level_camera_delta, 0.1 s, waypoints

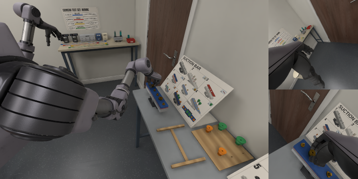R 133 520 715, 0 100 0, 85 0 53, 17, tips 11 30 124, 22 62 125, 5 62 124, -12 43 56, -28 40 51. L -555 277 895, 0 100 0, -35 0 -94, 96, tips 15 12 123, 26 -105 124, 5 -106 125, -16 -106 122, -40 -102 103. Base. Camera 623, 0 62 79, 100 -1 0

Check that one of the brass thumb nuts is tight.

R500500502500501500487t502504499i500499500m500499500r500500500l500499500 L500500500 B500500500
